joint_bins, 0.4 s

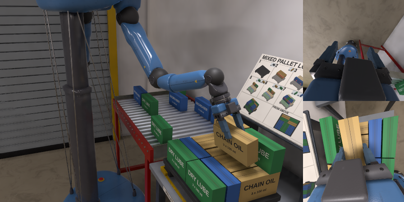R joints 95 37 72 4 -81 16, 41 -882 240, 3 -48 -88, -94 30 -19, 55. L joints 69 21 89 0 -110 1, 252 657 156, 0 0 -100, 94 -34 0, 94. Torso joints 789. Base. Camera -809 -1290 687, 66 67 -34, 71 -70 1

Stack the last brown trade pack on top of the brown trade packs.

124 147 86 120 152 150 122 128 128 128 128 128 128 255 128 128 128 128
